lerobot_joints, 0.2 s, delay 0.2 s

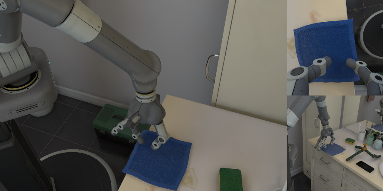R joints 75 32 43 121 -68 51 -131, 400 -342 970, -6 -23 -97, -56 81 -15, 34, tips 0 -20 176, 30 126 156, 0 36 178, -30 126 155. Torso joints 821. Camera 208 -868 1775, 23 66 -72, 93 -37 -5
{"j1.pos": 74.6, "j2.pos": 32.0, "j3.pos": 43.0, "j4.pos": 120.7, "j5.pos": -67.6, "j6.pos": 50.7, "j7.pos": -131.1, "grip.pos": 22, "thumb_x.pos": 0.0, "thumb_y.pos": -20.5, "thumb_z.pos": 175.8, "index_x.pos": 30.3, "index_y.pos": 126.0, "index_z.pos": 155.5, "middle_x.pos": 0.0, "middle_y.pos": 36.4, "middle_z.pos": 178.0, "ring_x.pos": -30.3, "ring_y.pos": 126.0, "ring_z.pos": 155.5, "t1.pos": 820.8}

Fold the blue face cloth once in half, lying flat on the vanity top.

{"j1.pos": 69.8, "j2.pos": 24.0, "j3.pos": 36.0, "j4.pos": 138.2, "j5.pos": -94.3, "j6.pos": 34.5, "j7.pos": -93.0, "grip.pos": 22, "thumb_x.pos": 0.0, "thumb_y.pos": -21.1, "thumb_z.pos": 175.7, "index_x.pos": 30.3, "index_y.pos": 126.0, "index_z.pos": 155.5, "middle_x.pos": 0.0, "middle_y.pos": 36.9, "middle_z.pos": 178.4, "ring_x.pos": -30.3, "ring_y.pos": 126.0, "ring_z.pos": 155.5, "t1.pos": 820.3}
